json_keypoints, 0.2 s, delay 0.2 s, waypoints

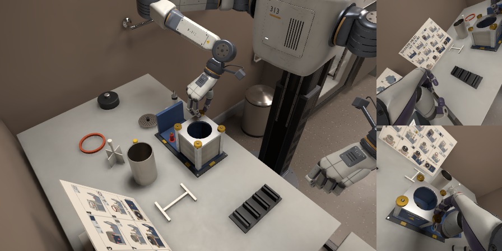R 414 -96 1033, 0 0 -100, 99 -16 0, 17, tips 13 30 124, 25 60 125, 6 62 125, -11 43 56, -22 42 51. L 433 354 1098, 0 0 -100, -88 48 0, 20, tips 17 -23 106, 17 -72 108, 6 -44 74, -10 -40 66, -22 -39 59. Base. Camera 907 404 1678, -46 -53 -71, -73 68 -3
{"right": {"points": [413.9, -96.3, 1152.5, 396.2, -93.1, 1032.5, 432.5, -98.8, 1032.6], "thumb": [13.1, 29.5, 123.9], "index": [24.5, 60.3, 125.1], "middle": [5.9, 62.2, 124.8], "ring": [-10.5, 42.6, 56.1], "little": [-21.9, 41.6, 51.1]}, "left": {"points": [433.2, 354.6, 1218.1, 415.2, 364.0, 1098.1, 450.4, 344.9, 1098.0], "thumb": [16.7, -22.7, 106.0], "index": [16.6, -71.8, 108.0], "middle": [6.3, -43.9, 73.8], "ring": [-10.0, -40.4, 66.0], "little": [-21.6, -39.3, 59.3]}, "base": [0.0, 0.0, 0.000]}

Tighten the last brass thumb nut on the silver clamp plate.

{"right": {"points": [413.9, -97.3, 1152.5, 403.9, -94.2, 1032.5, 424.7, -99.9, 1032.5], "thumb": [21.1, 54.5, 114.9], "index": [21.5, 46.9, 120.2], "middle": [5.5, 51.3, 120.0], "ring": [-10.7, 42.9, 55.8], "little": [-21.2, 40.8, 51.9]}, "left": {"points": [433.1, 354.2, 1218.3, 415.2, 363.6, 1098.3, 450.2, 344.6, 1098.2], "thumb": [17.0, -22.8, 106.5], "index": [16.5, -72.3, 108.2], "middle": [6.4, -43.1, 73.5], "ring": [-9.4, -40.2, 65.2], "little": [-21.1, -38.6, 58.4]}, "base": [0.0, -0.2, 0.000]}
